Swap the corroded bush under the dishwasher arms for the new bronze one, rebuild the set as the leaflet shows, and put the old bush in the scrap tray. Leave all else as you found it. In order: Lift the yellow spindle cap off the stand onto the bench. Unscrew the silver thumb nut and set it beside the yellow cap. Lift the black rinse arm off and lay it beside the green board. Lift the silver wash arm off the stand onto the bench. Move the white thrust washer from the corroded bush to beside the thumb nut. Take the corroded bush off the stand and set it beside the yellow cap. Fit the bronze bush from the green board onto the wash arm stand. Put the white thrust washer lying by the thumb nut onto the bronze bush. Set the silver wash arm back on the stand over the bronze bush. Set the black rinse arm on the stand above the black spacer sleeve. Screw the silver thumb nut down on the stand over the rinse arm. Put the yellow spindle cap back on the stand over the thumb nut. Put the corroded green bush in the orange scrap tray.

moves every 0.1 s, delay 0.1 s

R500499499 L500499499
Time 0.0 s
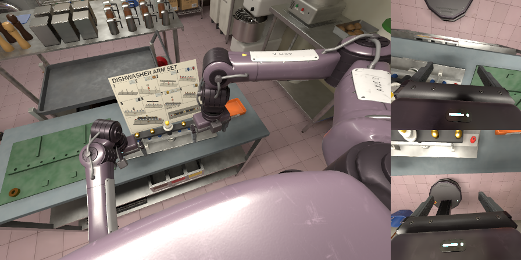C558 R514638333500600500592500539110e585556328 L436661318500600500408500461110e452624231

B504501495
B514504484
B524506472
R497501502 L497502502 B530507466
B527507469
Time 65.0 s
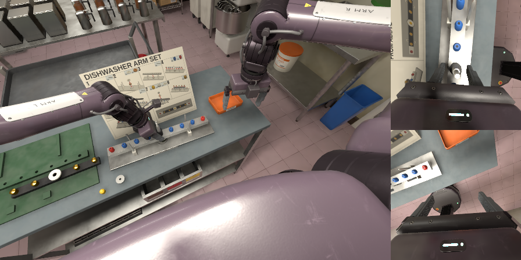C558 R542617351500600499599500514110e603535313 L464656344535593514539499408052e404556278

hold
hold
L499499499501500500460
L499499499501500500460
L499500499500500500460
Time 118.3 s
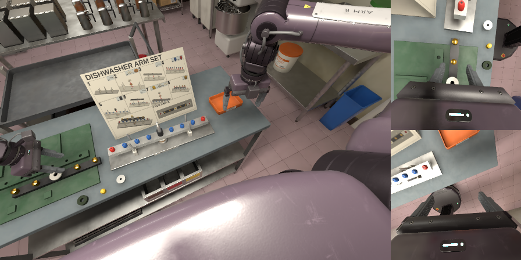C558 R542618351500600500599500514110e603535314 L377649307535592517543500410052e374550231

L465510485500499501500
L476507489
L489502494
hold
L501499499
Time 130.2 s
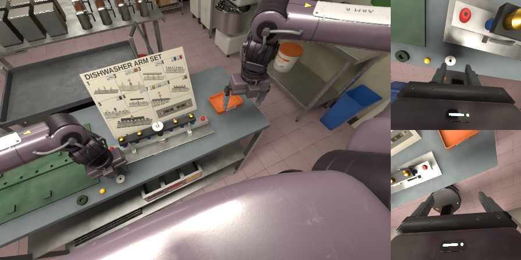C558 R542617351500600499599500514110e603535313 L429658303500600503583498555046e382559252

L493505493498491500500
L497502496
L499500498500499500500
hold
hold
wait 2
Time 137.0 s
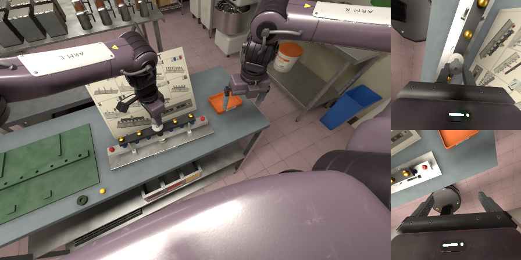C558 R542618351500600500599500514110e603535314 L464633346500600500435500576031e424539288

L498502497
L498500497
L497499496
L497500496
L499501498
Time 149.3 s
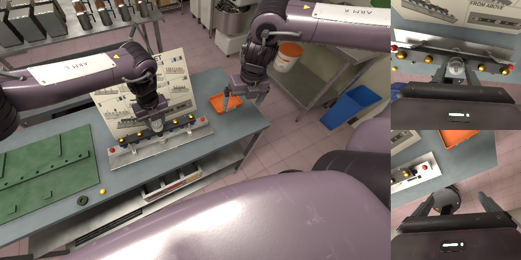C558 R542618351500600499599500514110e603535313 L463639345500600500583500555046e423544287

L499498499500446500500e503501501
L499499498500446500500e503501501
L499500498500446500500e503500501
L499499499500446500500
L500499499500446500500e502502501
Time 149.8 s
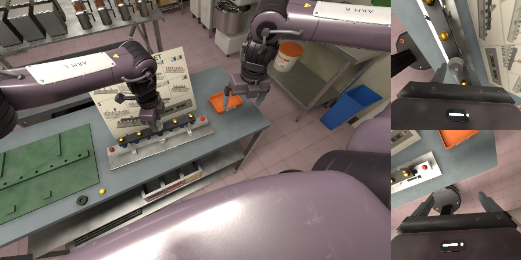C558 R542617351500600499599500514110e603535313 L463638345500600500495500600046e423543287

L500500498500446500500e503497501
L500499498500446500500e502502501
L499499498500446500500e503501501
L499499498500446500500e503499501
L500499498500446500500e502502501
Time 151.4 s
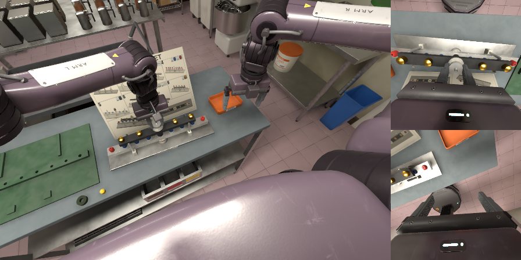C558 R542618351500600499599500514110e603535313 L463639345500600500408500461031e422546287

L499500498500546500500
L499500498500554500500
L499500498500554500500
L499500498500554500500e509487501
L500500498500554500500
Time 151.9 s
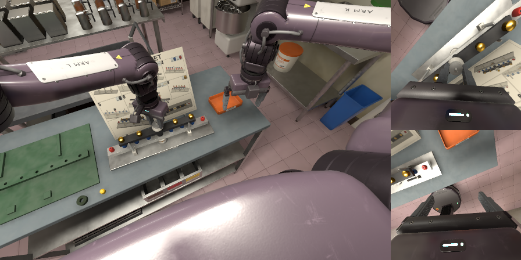C558 R542618351500600499599500514110e603535313 L463639345500600500411500545031e424541288

L500500498500554500500e512486501
L500500498500554500500
L500500498500554500500
L500500498500554500500e506498501
L500499498500554500500e503501501
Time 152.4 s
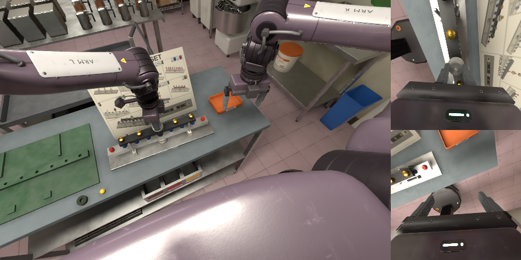C558 R542618351500600499599500514110e603535313 L463639345500600500495500600031e429532287

L500499498499554500500e504501501
L500499498500554500500e502502501
L500499498500554500500e502504502
L500499498499554500500e504503502
L500499498500554500500e502503501
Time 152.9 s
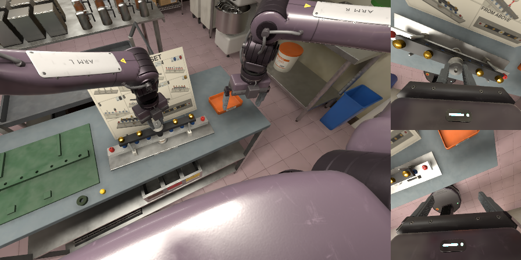C558 R542618351500600499599500514110e603535313 L463639345500600500584500555031e429532287

L499499498500554500500e503502501
L499499498500554500500e504500501
L499499498500554500500e503501501
L499499498500553500500e502504502
L499499498500554500500e501503501
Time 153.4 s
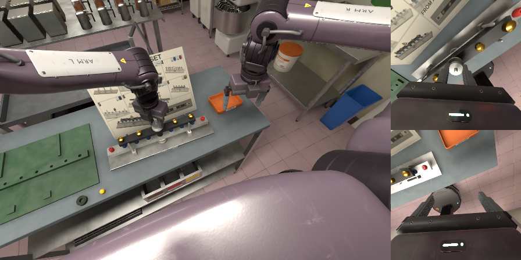C558 R542618351500600499599500514110e603535313 L463639345500600500590500456031e429531287

L499499498500554500500e504501501
L499499498500554500500e504501501
L499499498500554500500e502502501
L499499498500554500500e502502501
L499499498500551500515
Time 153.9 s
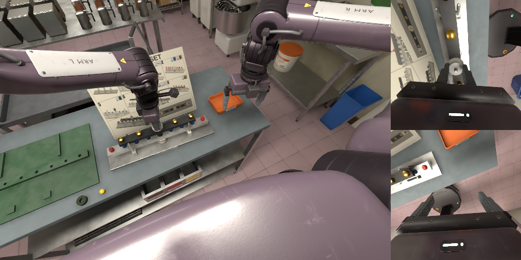C558 R542618351500600499599500514110e603535313 L463639345500600500507500400031e429531287

L499499498500535500500
L499499498500518500500
L499499498500507500500
L499499499500498500500
L500499499500477500500
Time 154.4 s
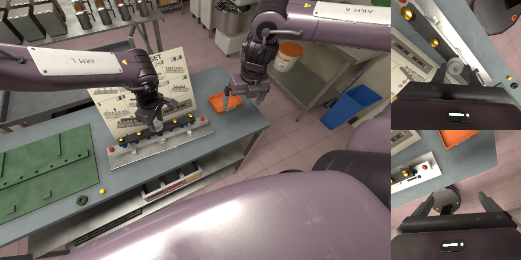C558 R542617351500600499599500514110e603535313 L463639345500600500463500407046e431529287

L500499499501456500500
L499499499501447500500
L499499498500446500500
L499499498500446500500
L500500498500446500500
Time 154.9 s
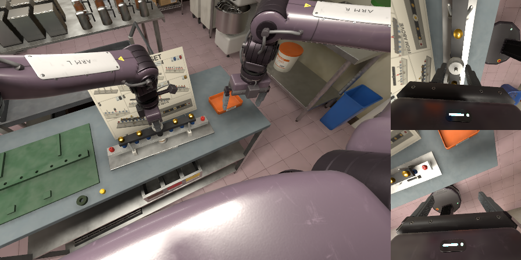C558 R542618351500600499599500514110e603535313 L463638345500600500547500412046e427535287

L500500498500446500500
L500499499500447500500
L499499498500447500500
L499499498500446500500e501507501
L499499499500446500500e503499501
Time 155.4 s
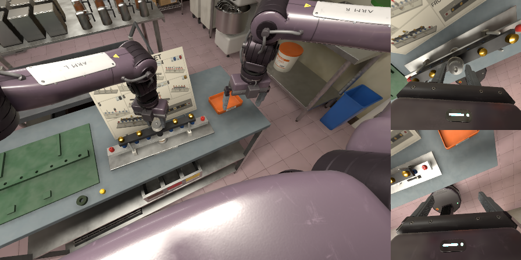C558 R542618351500600499599500514110e603535313 L463639345500600500600500496046e423544287

L500499499500446501500
L500500498500446501500e505503502
L500500498500446500500e503498501
L499499498501447500500e501500500
L499499498500446500500e503502501
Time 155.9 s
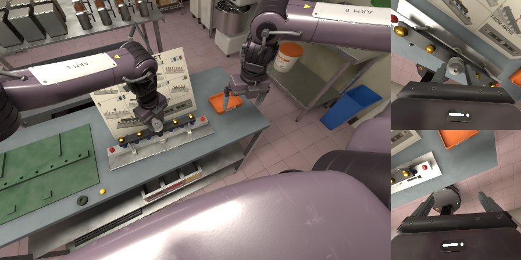C558 R542618351500600499599500514110e603535313 L463639345500600500554500584046e423544287

L500498499500446500500e503499501
L500499498500446500500e502501501
L500500498500446500500e502501501
L499500499500446500500e502501501
L499500498500446500500e502503501
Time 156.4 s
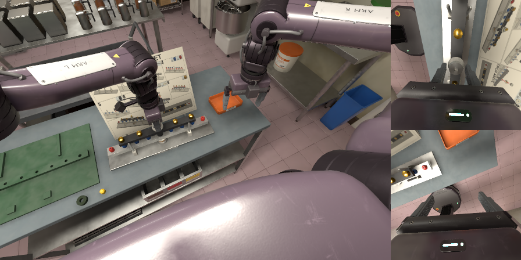C558 R542618351500600499599500514110e603535313 L463639345500600500455500589046e423544287

L499499498500446500500e503500501
L500499498500446500500e502501501
L500499498500446500500e502503501
L500499498500447500500
L500499498500450500460e501507501
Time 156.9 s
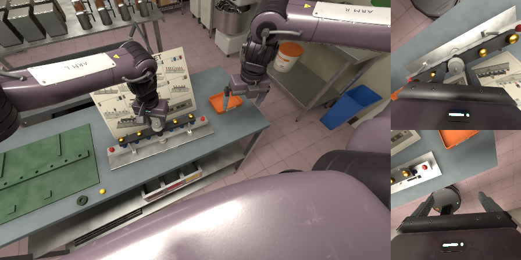C558 R542618351500600499599500514110e603535313 L463639345500600500400500506046e423545287

L499500498500465500460
L499501499500482500460
L499501498500493500500
hold
hold
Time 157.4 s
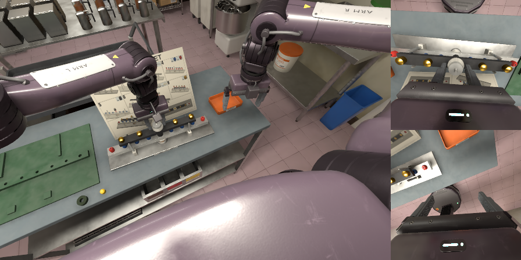C558 R542618351500600499599500514110e603535313 L463639345500600500408500461046e422548287

hold
L499499499500500500466
hold
hold
L499499499500523500500
L499499499501546500500e505487501
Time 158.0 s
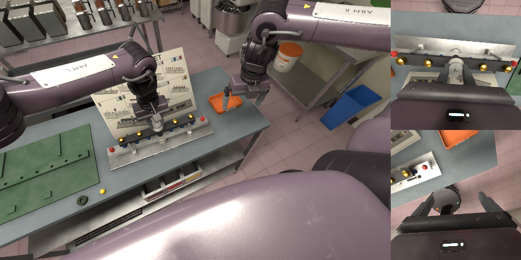C558 R542618351500600499599500514110e602535313 L463639345500600499408500461031e422548287

L499499499500554500500
L499499499500554500500
L500499499500554500500
L500498499500554500500e511484501
L500498499500554500500
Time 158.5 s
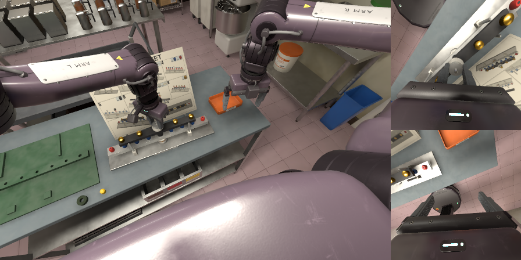C558 R542618351500600499599500514110e603535313 L463639345500600500416500554031e425541288

L500498499500554500500
L500498499500554500500
L500498498500554500500
L500498498500554500500e506497501
L500498498500554500500e502502501
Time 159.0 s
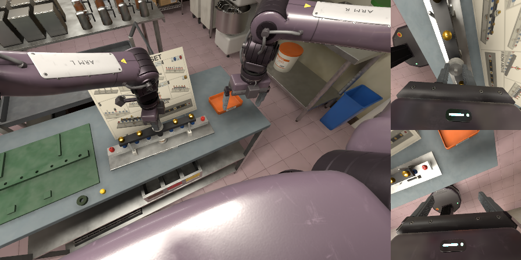C558 R542618351500600499599500514110e603535313 L463639345500600500505500600031e429532287

L500498498500554500500e503501501
L500498498500554500500e502502501
L500498497500554500500e504502502
L500498497499554500500e503502501
L500498497499554500500e501504501
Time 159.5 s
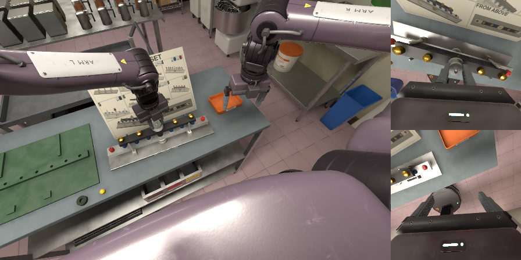C558 R542618351500600499599500514110e603535313 L463639345500600500589500546031e429532287

L500498497500554500500e503503502
L499498497500554500500e505501502
L499498497500554500500e503501501
L499498497500554500500e503501501
L499498497500554500500e503501501
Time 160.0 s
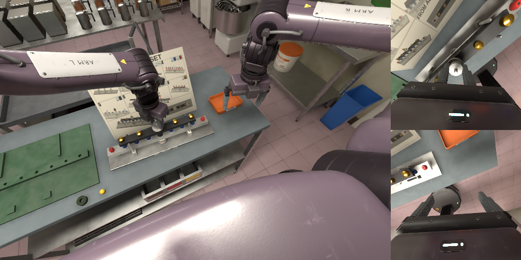C558 R542618351500600499599500514110e603535313 L463639345500600500585500447031e429532287

L499498497500554500500e504503502
L499498498500554500500e504503502
L499498498500554500500e504500501
L498498498500551500515e504500501
L498498498500535500500
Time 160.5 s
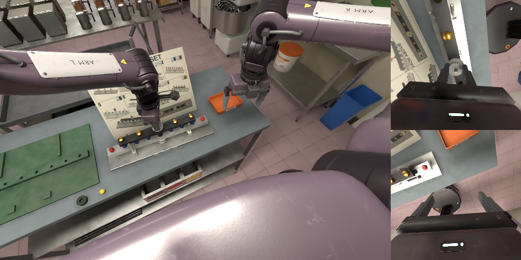C558 R542618351500600499599500514110e603535313 L463639345501600500497500400031e429532287

L498498499500517500500
L499498499500507500500
L500499498500498500500
L500499498500477500500
L499499499500456500500
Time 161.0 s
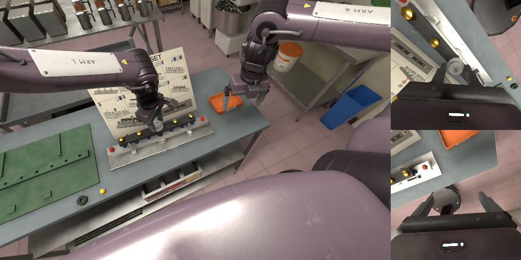C558 R542618351500600499599500514110e603535313 L463639345500600500464500407046e430531287

L499500499500447500500
L499499498500446500500
L500499498500447500500
L500499498500446501500
L499499498500446501500
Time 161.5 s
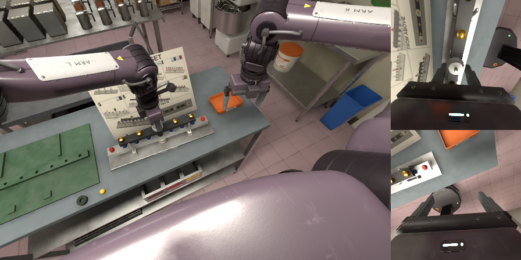C558 R542618351500600499599500514110e603535313 L463639345500600500555500417046e425539287

L500500498500446500500
L499500498501446500500e498511500
L499499498500446500500e502505501
L500499498500447500500e502500501
L500499498500447500500e503499501
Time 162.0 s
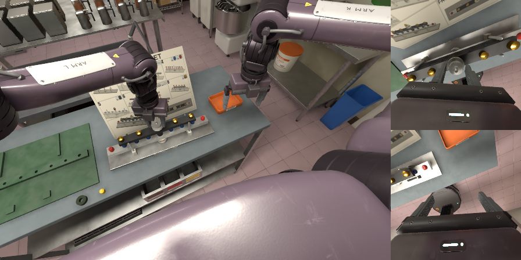C558 R542617351500600499599500514110e603535313 L463638345500600500600500507046e423544287

L500500498500446500500e503501501
L500499499500446500500e503500501
L499499499500446500500e503500501
L499499498500446500500
L499499498500446500500e502502501
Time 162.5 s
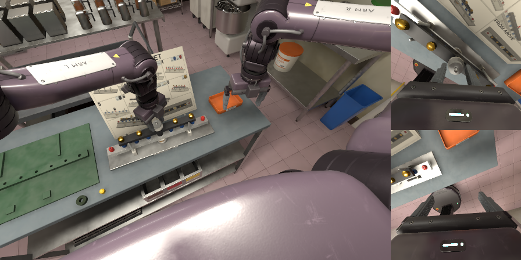C558 R542617351500600499599500514110e603535313 L463638345500600500545500589046e423543287

L500500498500446500500e506497502
L500499499500446500500e504501501
Re499501501 L500500498500446500500e503503501
L499499498500447500500e503499501
L499498499500446500500e503501501
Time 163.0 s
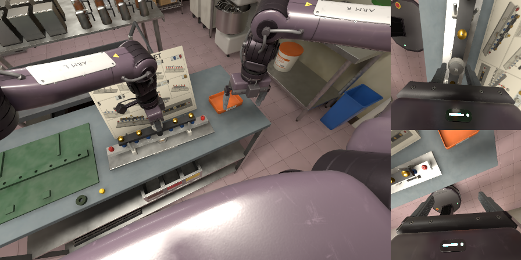C558 R542617351500600499599500514110e603535313 L463638345500600500445500584046e423544287

L499500498500446500500e503503501
L499499499500446500500e502502501
L500499499500446500500e502501501
L500500498500449500460
L500500498500465500460
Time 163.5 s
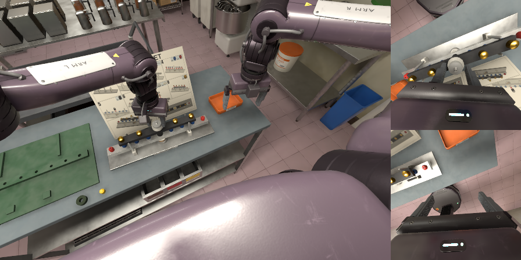C558 R542617351500600499599500514110e603535313 L463638345500600500400500495046e423544287

L499500498500483500460
L499500498500493500500
hold
L499499498500500500466
hold
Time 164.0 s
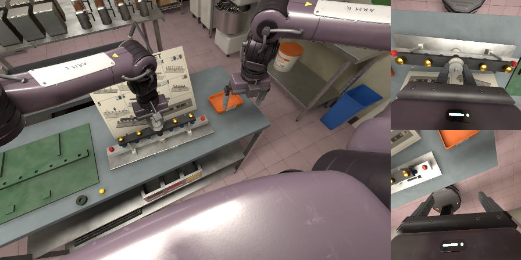C558 R542617351500600499599500514110e603535313 L463638345500600500408500461031e422547287

hold
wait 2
L499499498500523500500
L499499498500546500500e507488502
L499499498500553500500
L499499498500553500500
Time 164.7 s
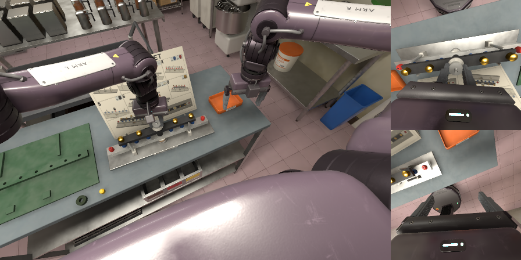C558 R542617351500600499599500514110e603535313 L463639345500600500400500494031e423545287

L499499498500553500500e509486501
L499499498500553500500
L499499498500553500500
L499499498500553500500e512486501
L499499498500553500500
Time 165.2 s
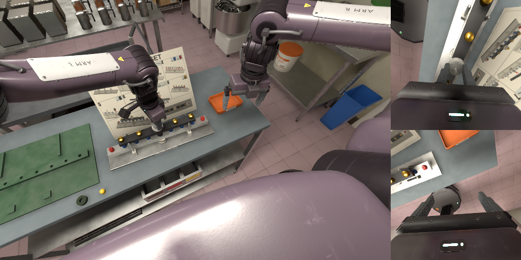C558 R542618351500600499599500514110e602535313 L463639345500600500443500582031e426537287

L499499498500553500500e509492501
L499499498500553500500e504500501
L499499498500553500500e503502501
L499499498500553500500e503501501
L499499498500554500500e504499501
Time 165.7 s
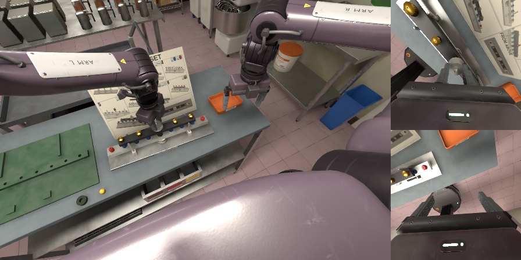C558 R542618351500600499599500514110e602535313 L463639345500600500541500591031e428532287

L499499498500553500500e503501501
L499499498500553500500e503504502
L499499498500553500500e503504502
L499499498500553500500e503501501
L499499498500553500500e503501501
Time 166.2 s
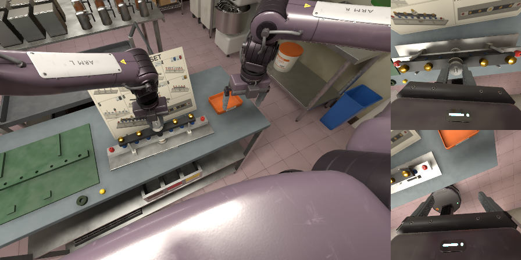C558 R542618351500600499599500514110e602535313 L463639345500600500599500512031e429532287

L499499498500553500500e503501501
L499499498500553500500e504503502
L499499498500550500500e503502501
L499499498500531500500
L499499498500511500500
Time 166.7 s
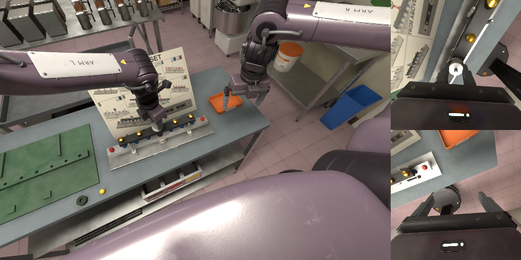C558 R542618351500600499599500514110e602535313 L463639345500600500564500423031e429532287

hold
hold
L499499498500503500515
hold
hold
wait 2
